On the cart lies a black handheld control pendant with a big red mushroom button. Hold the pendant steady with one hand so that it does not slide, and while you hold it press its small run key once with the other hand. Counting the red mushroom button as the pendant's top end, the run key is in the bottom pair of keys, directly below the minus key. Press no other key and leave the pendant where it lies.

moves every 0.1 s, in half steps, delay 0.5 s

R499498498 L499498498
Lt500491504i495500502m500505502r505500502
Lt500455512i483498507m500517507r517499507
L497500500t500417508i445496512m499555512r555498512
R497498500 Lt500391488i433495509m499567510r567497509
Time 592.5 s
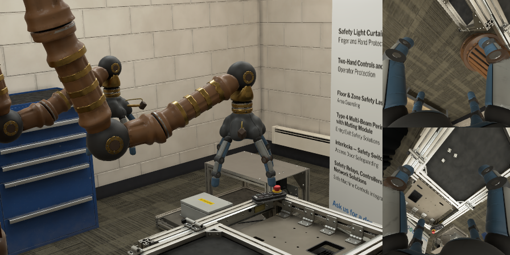C514 R536626621500600500437500577196t500390679i609500679m500609679r391500679e447585577 L429627718500600500563500423195t500610679i610500679m500390679r390500679e353591655

Lt500407472i436497503m499564503r564497503
Li463498498m500536499r535498499
Lt500479486i493499500m500511499r507499500
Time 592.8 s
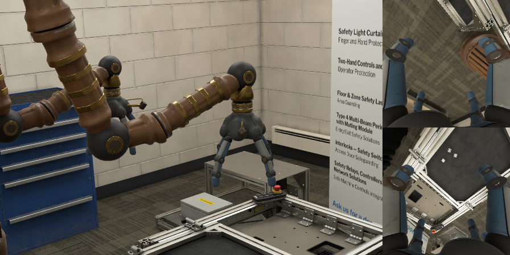C514 R537626621500600500437500577196t500390679i609500679m500609679r391500679e447585577 L430626718500600500564500423195t500608680i609500679m500391679r391500679e353591655

Lt500494495i500500499m500500499r501500499
Lt500503503i496502490m500510489r505501490
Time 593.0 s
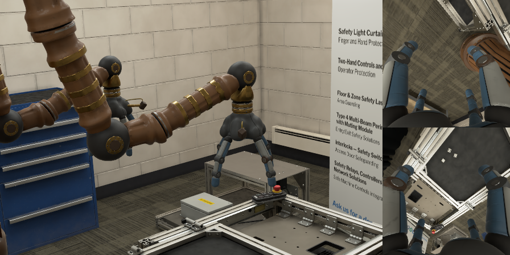C514 R537626621500600500437500577196t500390679i609500679m500609679r391500679e447585577 L429627718500600500564500423141t500568691i593498686m500407686r407499686e353591655

Lt500515511i492504469m501507469r509503469
Lt500522514i499505449m501499449r502503449
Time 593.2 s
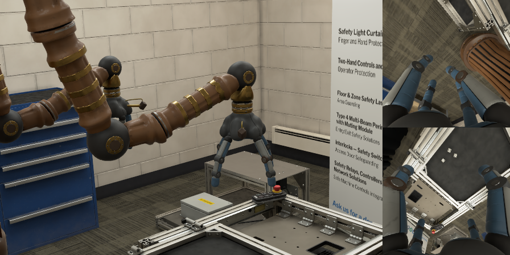C514 R536626621500600500437500577196t500390679i609500679m500609679r391500679e447585577 L429627718500600500564500423026t500497677i548495691m499452692r452497691e353591655

Lt500522513i507503455m501495454r494502456
Lt500519512m501502467r490501472
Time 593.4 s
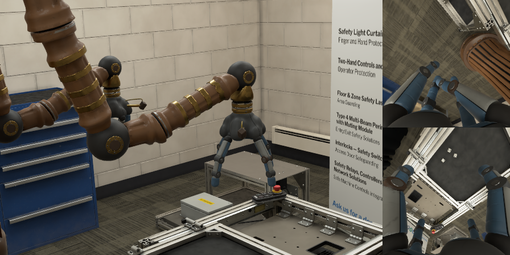C514 R536626622500600500437500577196t500390679i609500679m500609679r391500679e447585577 L429627718500600500564500423000t500478665i534495689m499466690r465496690e353591655

Lt500506503i505500491m500496487
Li503500497m500497496r496501496
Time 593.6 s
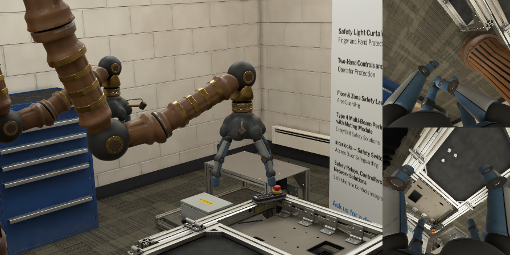C514 R536626621500600500437500577196t500390679i609500679m500609679r391500679e447585577 L429627718500600500564500423000t500476664i533495688m499468688r467497688e353591655

Li502500498m500498496
R501496504502502499500t500506500i494500500m500494500r506500500 L503496500499500498500m500499499r499500499
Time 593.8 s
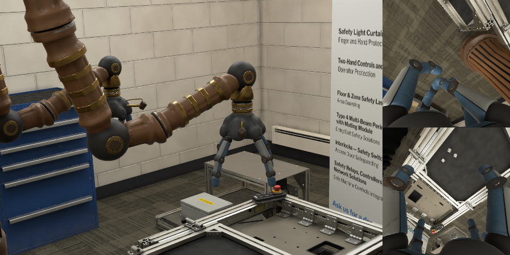C514 R536626621500600500437500577196t500390679i609500679m500609679r391500679e447585577 L429627718500600500564500423000t500479666i524498661m499465669r477499661e353591655

R503490513t500512500i489500500m500489500r511500500 L511490501499498496500
R505484519503504498500t500511500i489500500m500489500r511500500 L517486502498498494500
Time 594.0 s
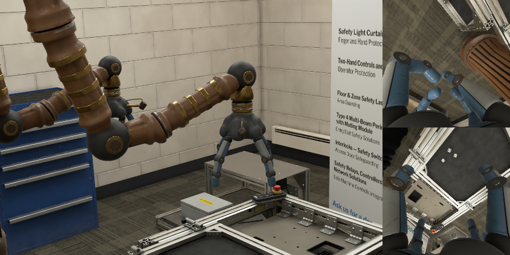C514 R536626621500600500437500577196t500390679i609500679m500609679r391500679e447585577 L429627718500600500564500423010t500498678i531500636m500468637r470499636e353591655

R507484522503504498500t500509500i489500500m500489500r511500500 L517486502498498494500
R508486519503504498500t500506500i489500500m500489500r511500500 L517486502498498494500e506496523
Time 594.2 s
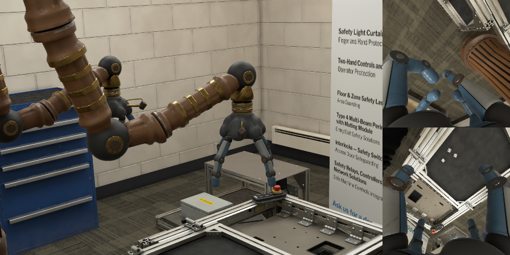C514 R536626621500600500437500577196t500390679i609500679m500609679r391500679e447585577 L429627718500600500564500423013t500499678i533500633m500467633r467500633e353591655

R506486518503504498500t500505500i489500500m500489500r511500500 L517486502497500492500e501496530
R505484519504504499500t500505500i489500500m500489500r511500500 L517484505497498492500e500496533
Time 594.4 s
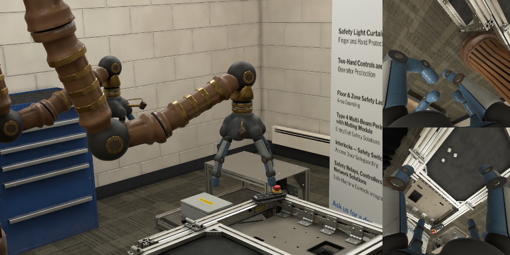C514 R537625622500600500437500578196t500392679i608500679m500608679r392500679e447585577 L430626718500600500563499423014t500500678i534500632m500466632r466500632e353591655

R505484519504504499500t500507500i489500500m500489500r511500500 L519482505495498494500e505496532
R506484518503504498500t500508500i489500500m500489500r511500500 L519482505495498494500e508494529
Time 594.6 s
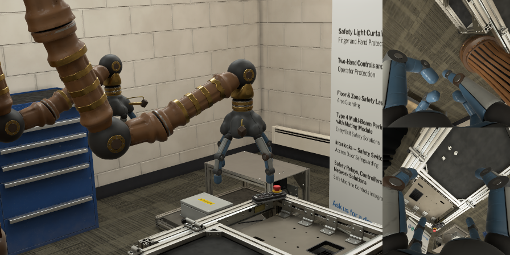C514 R537624624500600501438499578183t500399679i601500679m500601679r399500679e448585578 L431625718502600499564498423014t500500678i534500632m500466632r466500632e354591656

R508486519503504498500t500508500i489500500m500489500r511500500 L517484502497498492500e507496522
R506486521503506498500t500508500i489500500m500489500r511500500 L517482502497498492500e509496521
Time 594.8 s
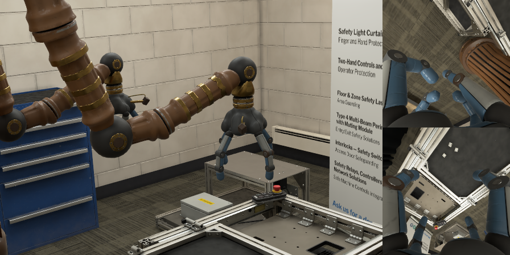C514 R539622627501600502439499580169t500405679i593500679m500593679r407500679e449584580 L434624718504600498565496424014t500500678i535500632m500466632r466500632e355590657

R511472537506510495500t500509500i490500500m500490500r510500500 L533470507494498489500e516492533
R523452561511514494500t500509500i495500500m500495500r505500500 L557454514491496482500
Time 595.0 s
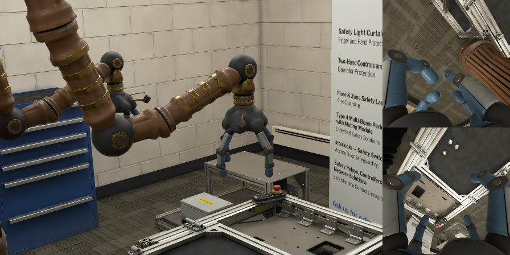C514 R539621629502600504441498580159t500408679i587500679m500587679r413500679e450583581 L436622719507600497565494424014t500500678i535500632m500466632r466500632e355590660

R530444576512516493500t500509500i496500500m500496500r504500500 L570446518490494477500
R532446582512518493500t500509500 L575444517487492477500
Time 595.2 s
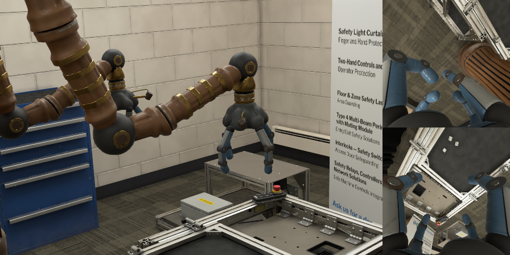C514 R540619631503600505442498581147t500413679i580500679m500580679r420500679e450583582 L438621719509600496565491425014t500500678i535500632m500466632r466500632e355590663

R530446580512518493500t500503500i490500499m500490499r510500499 L574444516487492477500
R528444577514516492500i499500500m500499500r501500500 L573444511489494476500
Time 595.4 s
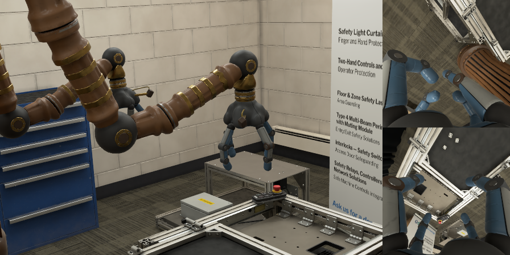C514 R541618634503600506444497583136t500418679i574500679m500574679r426500679e451582584 L441619720511599495566488425014t500500678i535500632m500466632r466500632e356589664

R527442576514516492500t500502500 L573444509487494474500
R525442577514518492500i504500500m500504500r496500500 L573446509487494474500
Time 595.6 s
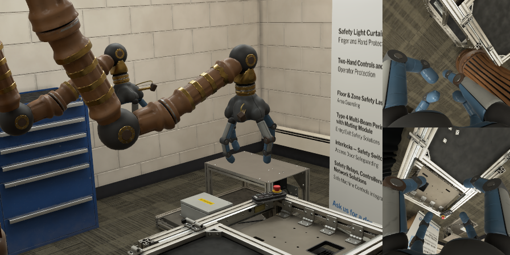C514 R543615638505600508447496585127t500422679i569500679m500569679r431500679e454580587 L445615721515599493566484426014t500500678i535500632m500466632r466500632e359588669

R526442579513518490500 L574444513489492476500
R529442579513518490500e517458553 L574444513489492476500
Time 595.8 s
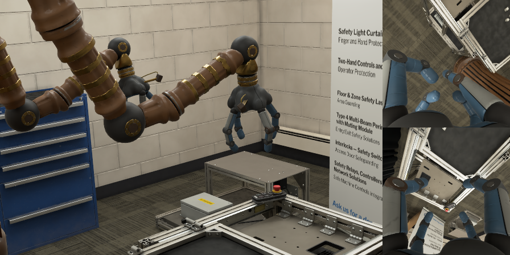C514 R548607650509599513454492589119t500429679i568500679m500567679r433500679e457577593 L456608723526596488566473430014t500500678i535500632m500466632r466500632e362586675

R531444578514518492500e515456554 L574446513489492473500
R528446580514516492500 L574448513489494473500
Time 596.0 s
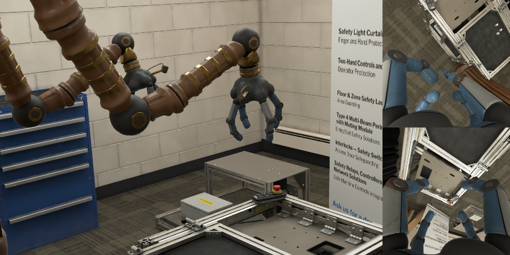C514 R551603657512598516459490591113t500431679i564500679m500563679r437500679e459573598 L462603725532594485566467432014t500500678i535500632m500466632r466500632e366584679

R528444577514516492500 L574446513489494476500
R525442577514518492500 L573444511489492476500
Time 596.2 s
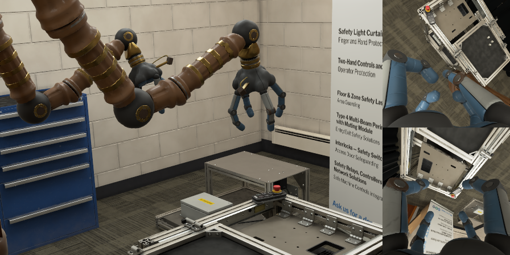C514 R555595668517596521466486593114t500432679i566500679m500566679r434500679e462570603 L473596726543588481563456436014t500500678i535500632m500466632r466500632e369582683

R527442576513518490500 L574444513489492476500
R527442576513518490500 L574442513489492473500e529474523
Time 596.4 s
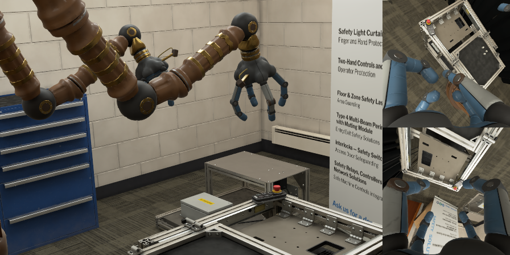C514 R558589677522595523472483595114t500433679i566500679m500566679r434500679e463565609 L482590728550584479561448440014t500500678i535500632m500466632r466500632e373579686

R527442576514518492500 L574444516489492473500e529476520
R528442577515518490500 L571446515489492476500e534476517
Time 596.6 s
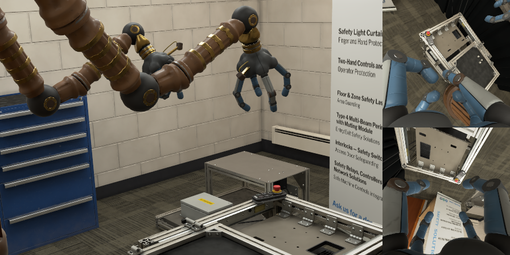C514 R561584685524593526477480595114t500433679i567500679m500566679r433500679e465560614 L488585729556579477558442443014t500500678i535500632m500466632r466500632e376577689

R530444576514518489500 L574446513489492476500
R528442577513516490500 L576446512490492475500
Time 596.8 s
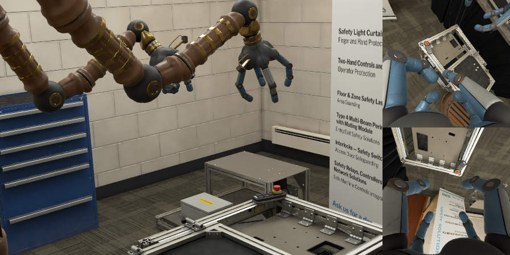C514 R565577696530591529484475595114t500433679i567500679m500567679r433500679e467555619 L499578731565572474554433449014t500500678i535500632m500466632r466500632e380575691

R528442577514516492500 L573446511490492475500
R528442575514518492500 L574444510489492476500
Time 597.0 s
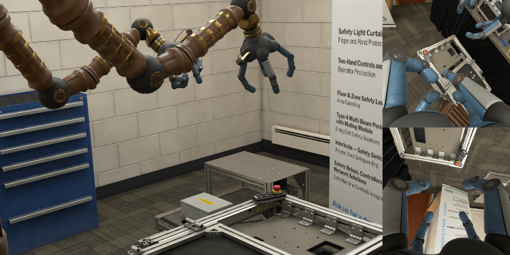C514 R569570705535589531490471595114t500433679i567500679m500567679r433500679e468549624 L508571733572564473548426453014t500500678i535500632m500466632r466500632e383572694

R527446570513516490500 L571448510489492476500
R527450563513514490500 L564454510491492479500
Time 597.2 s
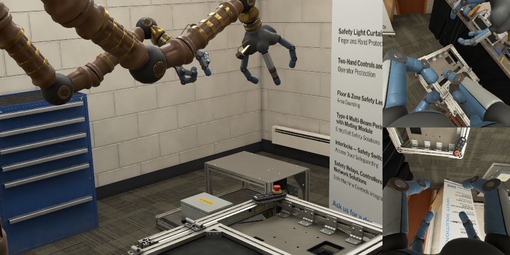C514 R572564714539586533496466594114t500433679i567500679m500567679r433500679e470543629 L516565735578557472543420458014t500500678i535500632m500466632r466500632e386569696

R521462549511512494500 L551462506492492483500
R513472533509508495500 L537472501494494487500
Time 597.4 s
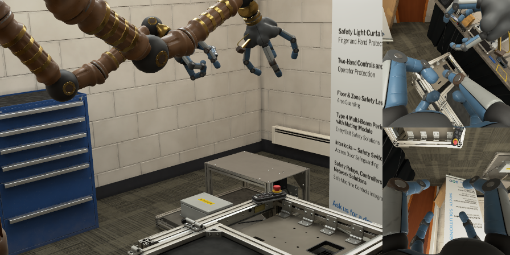C514 R575559721543584533500463593114t500433679i567500679m500567679r433500679e472535633 L523561737582550472538416461014t500500678i535500632m500466632r466500632e390567697

R506484513505504496500 L522484498498496491500
R502494499
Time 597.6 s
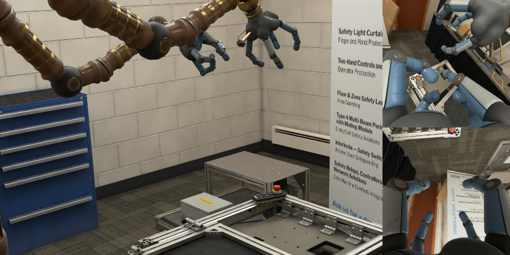C514 R578553731547581534505459591114t500433679i567500679m500567679r433500679e474526638 L531555739586542472532412466014t500500678i535500632m500466632r466500632e395563698

hold
R497498492
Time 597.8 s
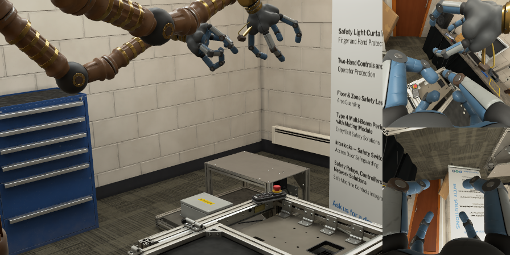C514 R583546741553577534510454588114t500433679i567500679m500567679r433500679e476517641 L541548741591532473524407471014t500500678i535500632m500466632r466500632e399560699

hold
hold
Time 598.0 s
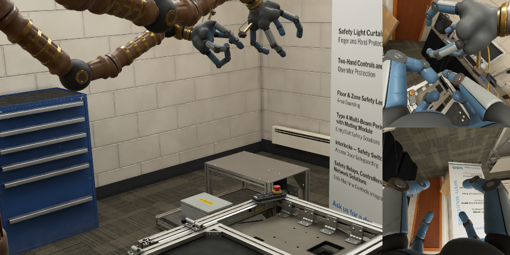C514 R585543746555576535513451586114t500433679i567500679m500567679r433500679e478509642 L546544742593527474520406474014t500500678i535500632m500466632r466500632e401559698

hold
R497498490 L498496494
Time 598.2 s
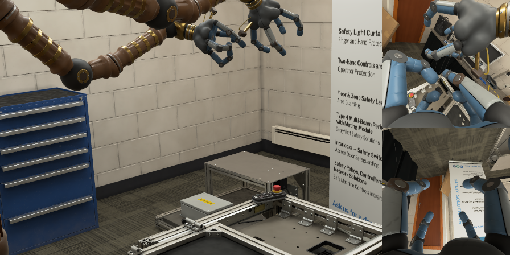C514 R585542747556575534513451586114t500433679i567500679m500567679r433500679e478507643 L547544742593526474519405474014t500500678i535500632m500466632r466500632e402558698

hold
hold
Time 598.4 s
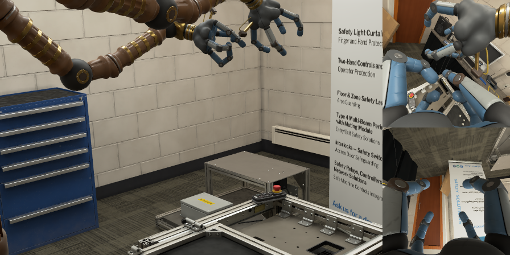C514 R585542746556575535513451586114t500433679i567500679m500567679r433500679e478508642 L546544742593525474519405474014t500500678i535500632m500466632r466500632e402559698

R495496494
L499498496
hold
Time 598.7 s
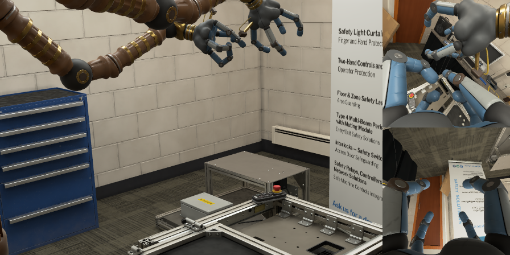C514 R585542746556575535513450586114t500433679i567500679m500567679r433500679e478508642 L546544742593525475519405474014t500500678i535500632m500466632r466500632e402559698

R498500494 L499500496
R498504494e508484501 L499506496e505498506
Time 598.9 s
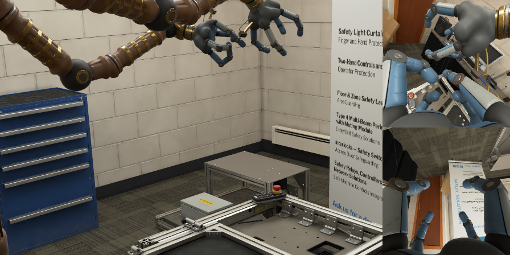C514 R585542746556575535513451586114t500433679i567500679m500567679r433500679e478509642 L546543742593525475519405474014t500500678i535500632m500466632r466500632e401559698

R497512492e507492502 L499512496e505506509
R498518494e508500501 L498518497e506512508
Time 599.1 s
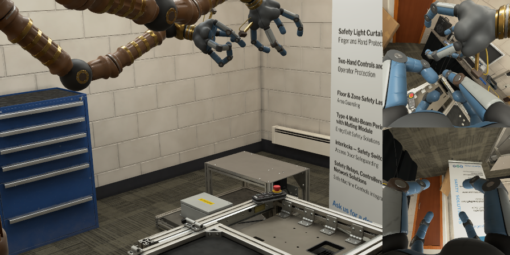C514 R585542746556575535513450586114t500433679i567500679m500567679r433500679e478509642 L546543741593525475519405474014t500500678i535500632m500466632r466500632e401559698

R498522494e512504499 L498522497e507518505
R498530494e512510499 L498530497e508524504
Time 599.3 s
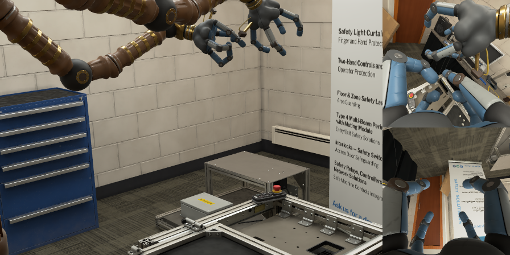C514 R585542746556575535513450586114t500433679i567500679m500567679r433500679e478509642 L546543741593525475519405474014t500500678i535500632m500466632r466500632e401559698

R498536494e510516500 L499536496e508528504
R496540495e510520500 L499542496e507532505
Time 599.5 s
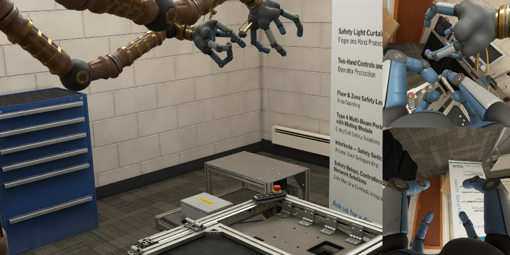C514 R585543746556575535513450586114t500433679i567500679m500567679r433500679e478510642 L546544741593525475519405474014t500500678i535500632m500466632r466500632e401559698

R496544495e510524500 L499546498e505534503
R498548494e510526497 L499548498e505536503
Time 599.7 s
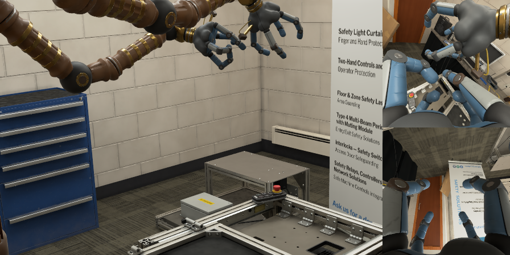C514 R585545746556575535513450586114t500433679i567500679m500567679r433500679e477512643 L546547741593525475519405474014t500500678i535500632m500466632r466500632e401562698

R498544494e512524499 L499544496e507536502
R497542492e510522500 L499540496e507534502
